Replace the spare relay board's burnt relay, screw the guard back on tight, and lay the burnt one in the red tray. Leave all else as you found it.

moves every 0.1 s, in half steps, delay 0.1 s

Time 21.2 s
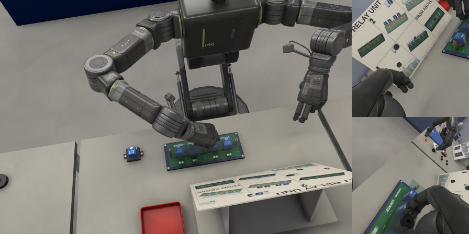C557 R508717362500600500596500528019t516529624i524563626m506564625r490543556l478542551e428673405 L588704384500600500528500596067t515494624i524412625m506412625r490460566l479461560e656678453

R500498504501378502500
R500498504501396502500e602500459
R500498504501440502500
Rt499518494m499494497
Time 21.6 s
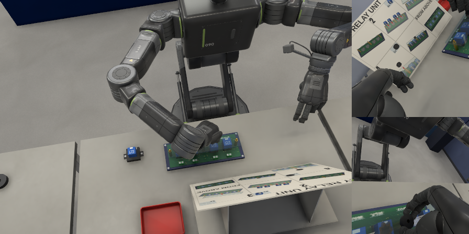C557 R508717362501600500551499586019t517529625i524563626m506563625r490543556l478542551e447675395 L588705384500600500528500596067t515494624i524412625m506412625r490460566l479461560e656678453

R499498503499496503500 L498496504
hold
R500498504
Rt498517494m501494498
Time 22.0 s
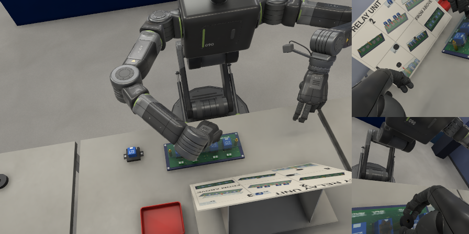C557 R508717362501600500547499588019t517529624i524563626m506563624r490543556l478542551e449675394 L588704384500600500528500596067t515494624i524412625m506412625r490460566l479461560e656678453

Rt498515496i499494498m500495499
Rt499506498i500497499m500498499
Rt501500500i500501500m499500500
R499498503499506503500t501499500i500502500m500501500
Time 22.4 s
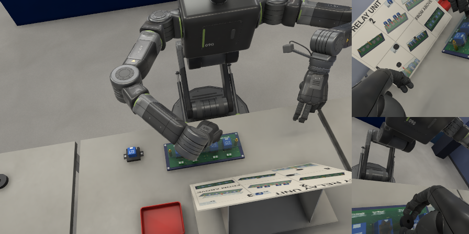C557 R508717362501600500547499588020t516528624i524563625m506563625r490543556l478542551e449675394 L588705384500600500528500596067t515494624i524412625m506412625r490460566l479461560e656678453

R499498503499512503500t500499500i500502500m500502500
R498498501498528501500t500499500i500503500m500503500
R498498501498548501500t500497500i500504500m500505500
R497500502500576500500m500503500e432496527
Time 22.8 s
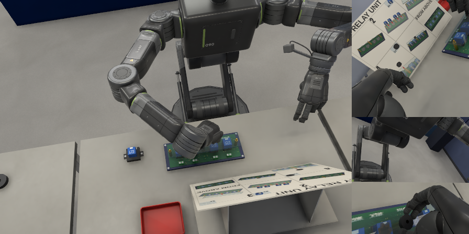C557 R509717362500600500559500580026t517525625i524566626m506566625r490543556l478542551e447675395 L588705384499600500528500596067t515494624i524412625m506412625r490460566l479461560e656678453

R497498502500602500500i500503500
R497498502500616500500t499500500i500502500m500501500r500497503l500499501e404484554
R497498502497618499500r500498506l501498505
R499496503497610499500t498501500r500499505l500498504e435468551
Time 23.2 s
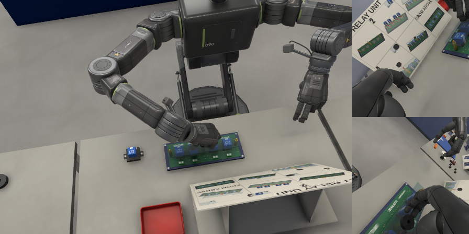C557 R508717362499600500599501511031t516523625i524570626m506569625r490540559l478541552e427672406 L588704384499600500528500596067t515494624i524412625m506412625r490460566l479461560e656678454

R501496502499598498500r500500503l501498506e458452541
R501498502499590498500r500500502
R499498503499584498500m501501501r500500502l501500504
R499496503499580498500r500500502l500500502
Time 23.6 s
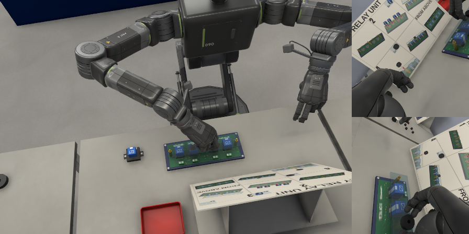C557 R508717362499600501589501454030t515524625i524570626m506569625r490540562l479539558e421665412 L588705384500600500528500596067t515494624i524412625m506412625r490460566l479461560e656678453

R501496502497580499500r500500502
R501498502498584501500r500500502e522478490
R500498500500588500500r500500502e533494477
R500498500500596500500
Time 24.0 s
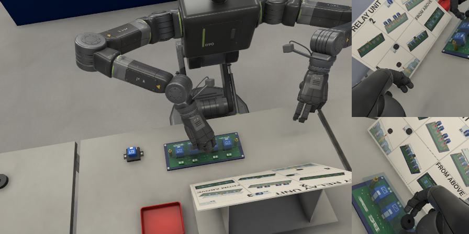C557 R508717362500600500549500413031t515524625i524570626m507570626r490540565l478539559e423657413 L588705384500600500528500596067t515494624i524412625m506412625r490460566l479461560e656678453

R501496502500606500500
R501496502498616501500
R501496502498620501500e609468459
R499498503501624502500
